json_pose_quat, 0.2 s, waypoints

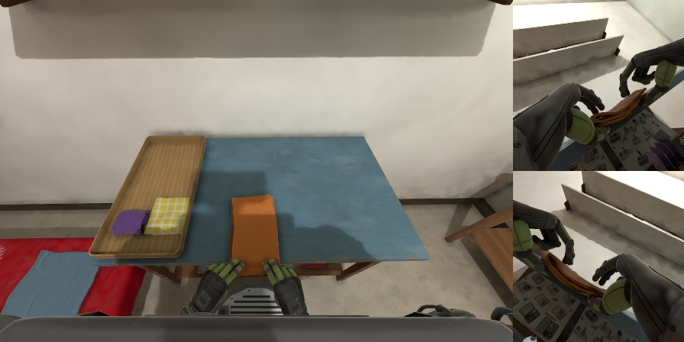R 222 -39 772, 82 37 -44, 40 19 90, 26, tips 16 28 124, 24 68 125, 6 68 125, -10 40 65, -21 39 59. L 221 58 772, 71 -56 -44, -34 27 -90, 27, tips 15 -26 124, 24 -69 125, 6 -67 125, -10 -40 66, -21 -39 59. Base. Head 0 51. Camera 94 0 1411, 62 0 -78, 0 -100 0
{"right": {"position": [0.222, -0.039, 0.772], "rotation": [0.286, 0.458, 0.715, 0.445], "gripper": 0.026, "thumb": [0.016, 0.028, 0.124], "index": [0.024, 0.068, 0.125], "middle": [0.006, 0.068, 0.125], "ring": [-0.010, 0.040, 0.065], "little": [-0.021, 0.039, 0.059]}, "left": {"position": [0.221, 0.058, 0.772], "rotation": [0.230, -0.370, 0.762, -0.479], "gripper": 0.027, "thumb": [0.015, -0.026, 0.124], "index": [0.024, -0.069, 0.125], "middle": [0.006, -0.067, 0.125], "ring": [-0.010, -0.040, 0.066], "little": [-0.021, -0.039, 0.059]}, "base": [0.000, 0.000, 0.000], "head": [0.002, 0.899]}

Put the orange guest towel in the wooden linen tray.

{"right": {"position": [0.221, -0.041, 0.768], "rotation": [0.284, 0.458, 0.717, 0.442], "gripper": 0.016, "thumb": [0.015, 0.031, 0.124], "index": [0.024, 0.064, 0.125], "middle": [0.006, 0.062, 0.125], "ring": [-0.010, 0.040, 0.067], "little": [-0.021, 0.039, 0.060]}, "left": {"position": [0.221, 0.060, 0.769], "rotation": [0.233, -0.375, 0.761, -0.476], "gripper": 0.000, "thumb": [0.016, -0.048, 0.118], "index": [0.023, -0.054, 0.123], "middle": [0.006, -0.055, 0.121], "ring": [-0.010, -0.040, 0.063], "little": [-0.021, -0.039, 0.057]}, "head": [0.002, 0.897]}
